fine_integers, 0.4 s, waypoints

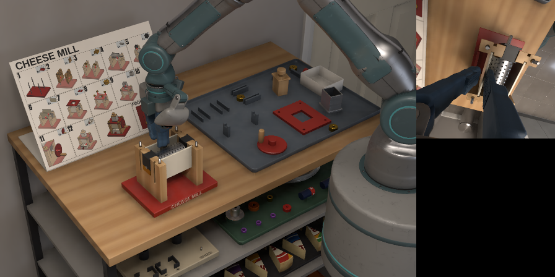R 463 380 135, 0 0 -100, -100 -6 0, 12. Base. Camera -759 1073 1165, 67 -46 -59, -56 -83 1
46290,37955,13531,22840,-21517,26,1200,0,0,0

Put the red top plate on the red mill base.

46123,37916,16944,22841,-21513,26,1200,3,-23,-1
